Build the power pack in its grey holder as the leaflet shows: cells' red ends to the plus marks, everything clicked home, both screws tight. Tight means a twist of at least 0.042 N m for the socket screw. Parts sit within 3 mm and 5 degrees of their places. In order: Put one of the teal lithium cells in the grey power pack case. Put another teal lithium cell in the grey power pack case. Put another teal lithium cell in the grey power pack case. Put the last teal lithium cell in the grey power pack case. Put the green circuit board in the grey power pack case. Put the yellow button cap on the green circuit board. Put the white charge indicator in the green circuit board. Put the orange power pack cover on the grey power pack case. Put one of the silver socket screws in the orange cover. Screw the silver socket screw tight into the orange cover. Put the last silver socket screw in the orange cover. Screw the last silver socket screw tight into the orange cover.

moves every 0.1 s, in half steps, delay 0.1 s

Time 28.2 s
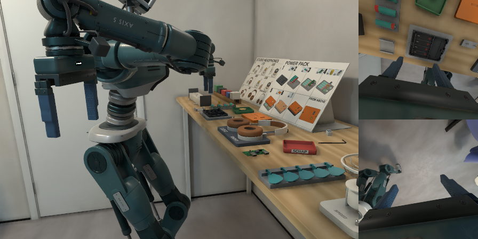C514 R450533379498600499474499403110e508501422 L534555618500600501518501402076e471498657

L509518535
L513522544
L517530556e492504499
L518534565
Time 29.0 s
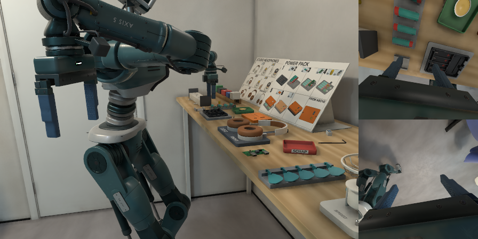C514 R450533379498600499474499403110e508501422 L540567640500600501518501402076e469497657

L518532561
L514526551e512510502
L513520538
L509514528
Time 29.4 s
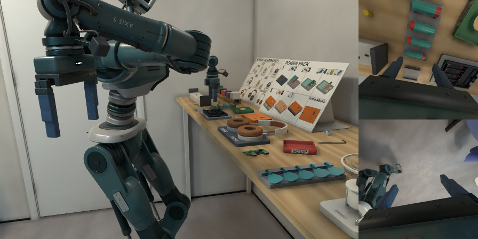C514 R450533379498600499474499403110e507501422 L543573651500600501518501402076e472498657

L506508515
hold
hold
hold
L498506499
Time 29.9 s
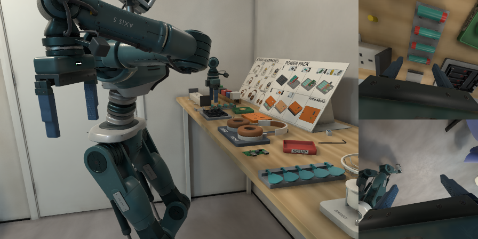C514 R450533379498600499474499403110e508501422 L545575654500600501518501402076e473498657

L499516497
L499524497
L501528498
L499526497
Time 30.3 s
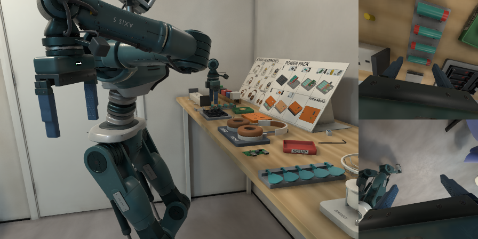C514 R450533379498600499474499403110e508501422 L544577654500600501518501402076e474498657

L499520497
L500510500
hold
L500500500
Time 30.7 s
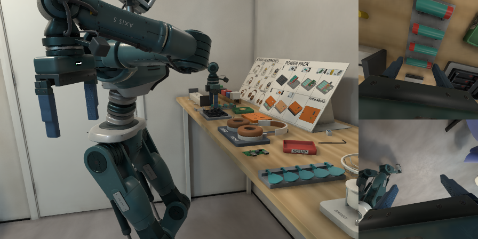C514 R450533379498600499474499403110e508501422 L544582654500600501518501402076e475498657

L500500500500502500460
L500500500500502500460
L500500500500500500460
L500500500500500500460
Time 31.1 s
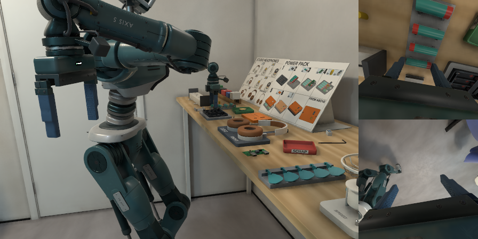C514 R450533379498600499474499403110e508501422 L544582654500600501518501402065e475498657

L500500500500500500490
L500500500500500500490
L500500500500500500490
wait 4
L500486500
L499472497
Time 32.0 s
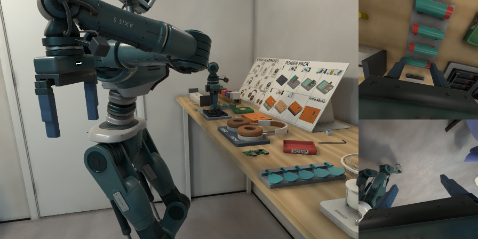C514 R450533379498600499474499403110e508501422 L544582654500600501518501402064e475498657

L499454491
L496446480
L491460453
L485482425499498502500e489504501
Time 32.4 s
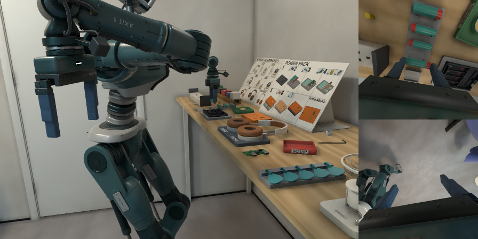C514 R450533379498600499474499403110e508501422 L544572651500600501518501402064e472498657

L482496410
L482498408
L481500405
L482502410498500499500
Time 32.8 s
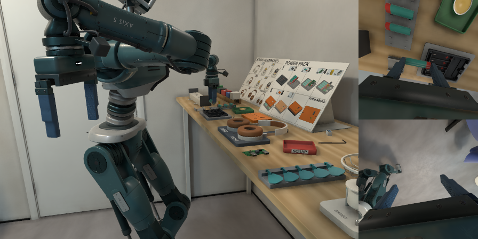C514 R450533379498600499474499403110e508501422 L540571633500600501519501402064e472498657

L482508420
L487516439
L493524464
L496528486
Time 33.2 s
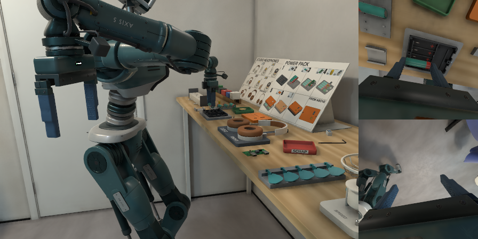C514 R450533379498600499474499403110e508501422 L537573617500600501519501402064e477498657

L499520497
hold
hold
hold
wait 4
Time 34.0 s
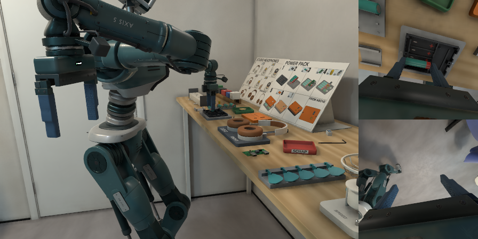C514 R450533379498600499474499403110e508501422 L537577617500600500519501402064e479498657

hold
L503500499
L503500497
L504502495
L503502497500502500500
hold
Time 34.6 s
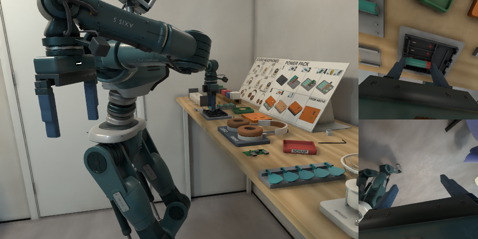C514 R450533379498600499474499403110e508501422 L537577616500600500519501402064e480498657

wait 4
L498500499
L498504499
L498506499
L500506500
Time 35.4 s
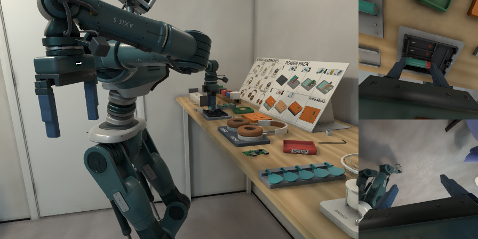C514 R450533379498600499474499403110e508501422 L537577616500600500518500402064e480498657

L500506500
L500506500
L500506500
L500506500
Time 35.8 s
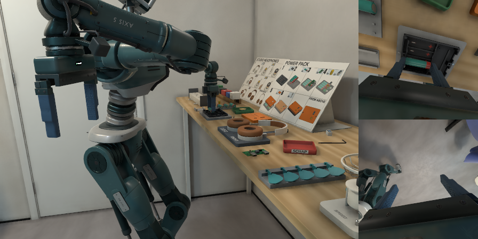C514 R450533379498600499474499403110e508501422 L537579616500600500518501402064e481498657

L500506500e502508501
L498506499
L498508499
L499510497502500501500
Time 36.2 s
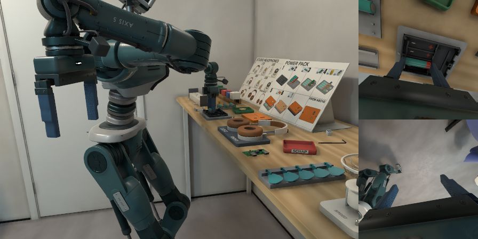C514 R450533379498600499474499403110e508501422 L537579616500600501518501402064e481499657

L500498500500500500500
hold
hold
hold
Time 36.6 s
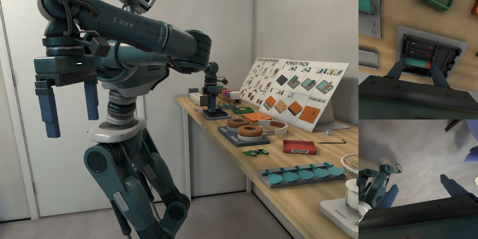C514 R450533379498600499474499403110e508501422 L537580616500600501518501402064e481499657

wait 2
L500500500
L498502499
L498504499502500501500
hold
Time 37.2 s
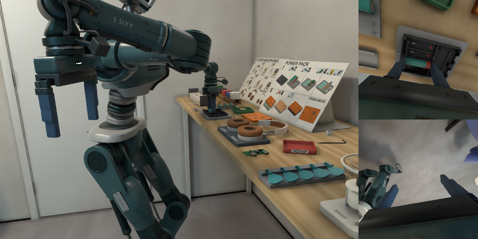C514 R450533379498600499474499403110e508501422 L537580616500600501518501402064e481499657

L498504499
hold
L497506501499500502500
L498508499
hold
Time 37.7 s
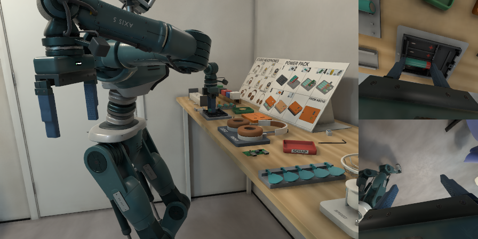C514 R450533379498600499474499403110e508501422 L537580616500600501518501402064e482499657

L498508499
L498510499
L498510499
L498512499
hold
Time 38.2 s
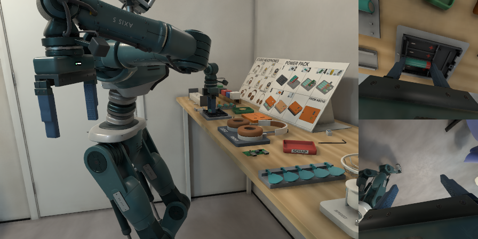C514 R450533379498600499474499403110e508501422 L537581616500600501518501402064e482499657

L497514501
hold
L502500501500500500500
L500500500
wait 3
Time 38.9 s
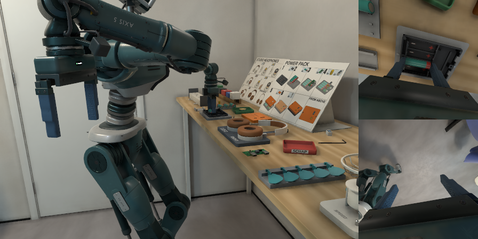C514 R450533379498600499474499403110e508501422 L537581616500600501518501402064e482499657

hold
L500500500499500502500
L498500499
hold
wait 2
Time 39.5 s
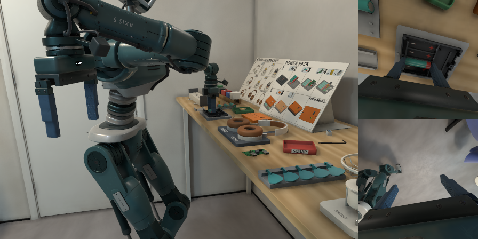C514 R450533379498600499474499403110e508501422 L537581616500600501518501402064e482499657

hold
L498498499
hold
L498496499
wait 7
L498500499500500500514
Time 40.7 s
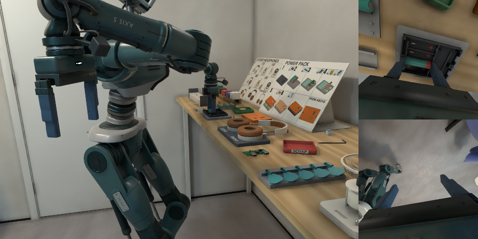C514 R450533379498600499474499403110e508501422 L537580616500600501518501402064e482499657

L498500499500500500512
hold
hold
L502494501
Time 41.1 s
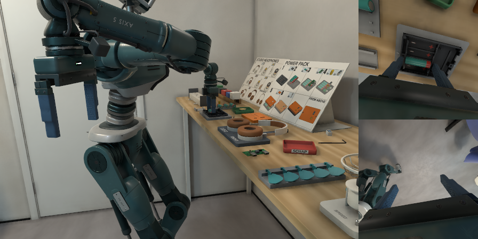C514 R450533379498600499474499403110e508501422 L537580616500600501518501402076e482498657

L502484501
L501472503
L503464509
L511466525
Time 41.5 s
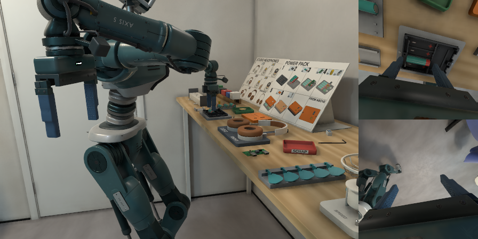C514 R450533379498600499474499403110e508501422 L537577616500600501518501402076e480498657

L520478547
L527490564
L528496573
L530500573e500508500
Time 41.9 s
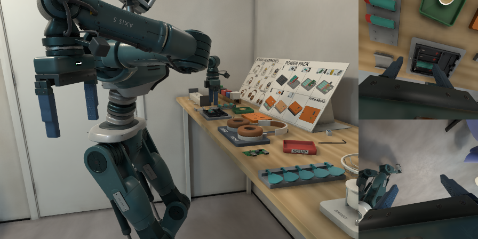C514 R450533379498600499474499403110e508501422 L541572626500600501518501402076e477498657

L531500576
L534500575
L534500575
L533504570
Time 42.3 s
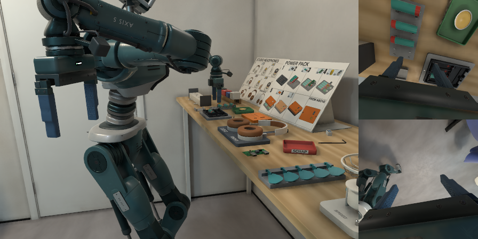C514 R450533379498600499474499403110e508501422 L547572640500600501518501402076e477498657

L530510569
L522522554
L513536530
L507540511
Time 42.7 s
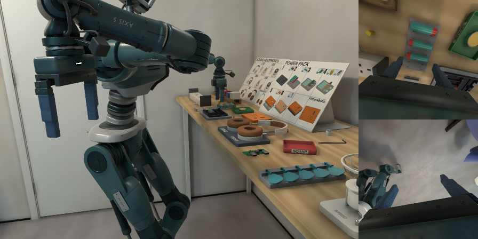C514 R450533379498600499474499403110e508501422 L553575655500600501518501402076e482499657

L501534503
L500520500
L500510500
hold
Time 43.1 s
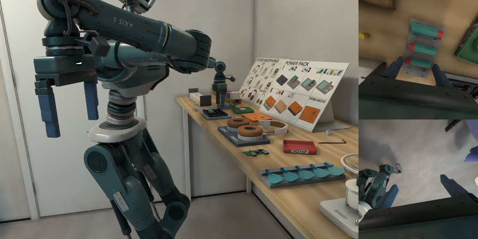C514 R450533379498600499474499403110e508501422 L554581655500600501518501402076e485499657

L500500500
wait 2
L499500497
L497498497500500500460
L499498497500500500460
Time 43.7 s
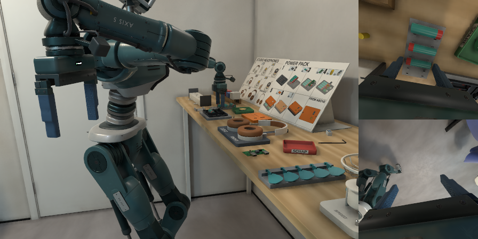C514 R450533379498600499474499403110e508501422 L554581655500600501518501402076e485499657

L500500500500500500460
L500500500500500500460
L500500500500500500490
L500500500500500500490
L500500500500500500490
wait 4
L500490500
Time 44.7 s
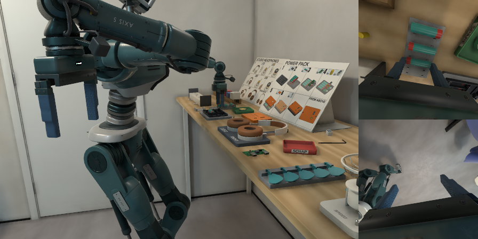C514 R450533379498600499474499403110e508501422 L554581655500600501518501402064e484499657

L498476499
L498460499500502500500
L497454497500508500500
L498464493499518502500e489506503
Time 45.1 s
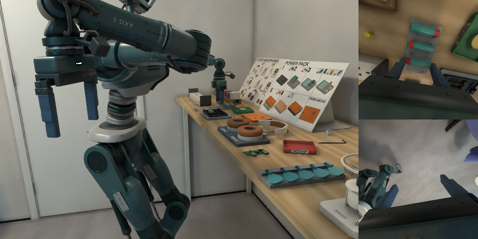C514 R450533379498600499474499403110e508501422 L553575655500600501517501401064e483498657

L497482489499528502500
L497496484500534500500
L493500483500538500500
L493500483500538500500
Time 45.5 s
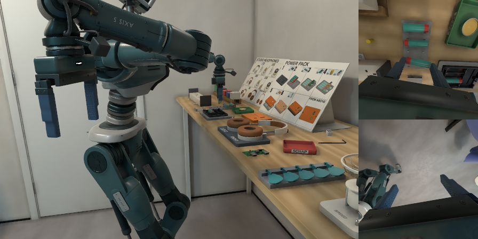C514 R450533379498600499474499403110e508501422 L553572652500600501496501400064e481499657

L496500482500538500500
L496500482500538500500
L496500482500538500500
L495500484500538500500
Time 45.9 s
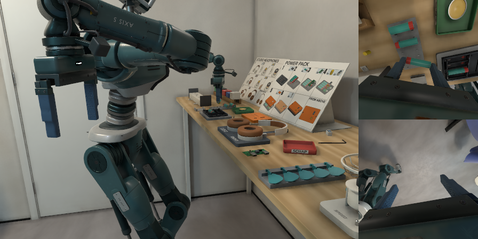C514 R450533379498600499474499403110e508501422 L552572648500600501469501405064e480498657

L495500484500538500500
L495500484500538500500
L495498484500536500500
L496498482500536500500
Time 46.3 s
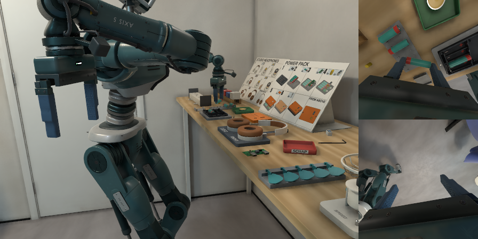C514 R450533379498600499474499403110e508501422 L551572645500600501444501417064e480498657

L494500481500538500500e497506501
L494500481500538500500
L495500484500538500500
L495500484500538500500
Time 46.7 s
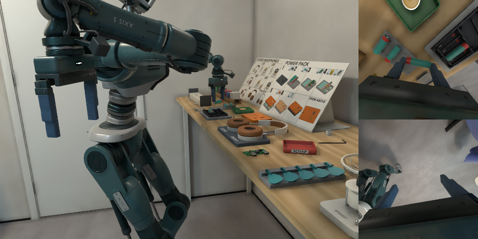C514 R450533379498600499474499403110e508501422 L550572641501600501426501433064e479499657

L495500484500538500500
L496500482500536500500
L496500482500536500500
L496500482500538500500
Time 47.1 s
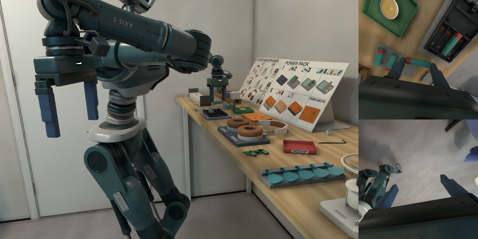C514 R450533379498600499474499403110e508501422 L550572638501600501411501455064e479498657

L493500483500538500500
L493500483500538500500
L495498484500538500500
L496498482500538500500e502508501
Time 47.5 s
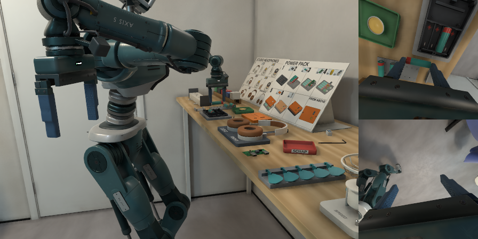C514 R450533379498600499474499403110e508501422 L548572633501600501401501485064e479498657

L496500482500536500500
L496500482500538500500
L495502484500538500500
L496500482500538500500
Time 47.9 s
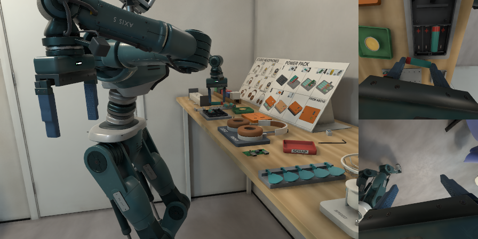C514 R450533379498600499474499403110e508501422 L548572629501600501401501512064e479498657

L495500484500536500500
L495500484500536500500
L495500484500538500500
L496498482499538502500
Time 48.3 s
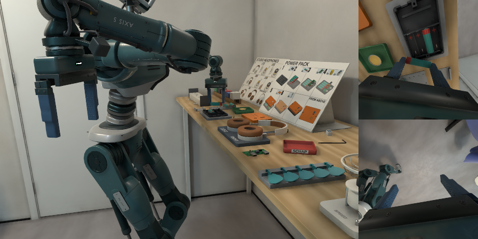C514 R450533379498600499474499403110e508501422 L547572626502600500407501538064e480498657

L496498482499538502500
L494500481500538500500
L493500483498538499500
L495500484498536499500
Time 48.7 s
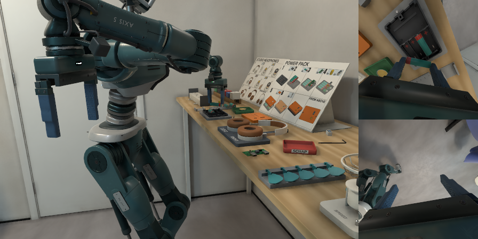C514 R450533379498600499474499403110e508501422 L545572621501600500422501562064e481498657

L495500484500536500500
L496500482500538500500e504510501
L496500482500538500500e504508499
L495500484500538500500
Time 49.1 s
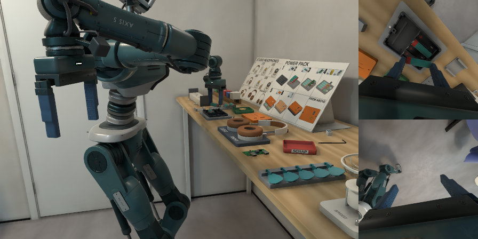C514 R450533379498600499474499403110e508501422 L544572618501600499441501581064e481498657

L494504485500538500500
L497510491500536500500
L499516496500534500500
L501516498500528500500
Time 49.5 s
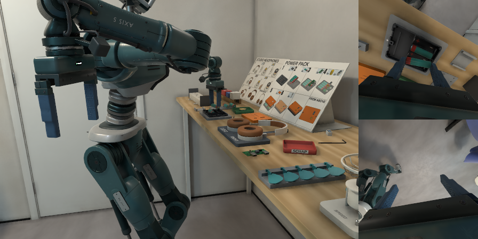C514 R450533379498600499474499403110e508501422 L543573615501600499465501594064e483498657

L500514500500524500500
L500512500500518500500
L500508500500512500500
L500504500500506500500
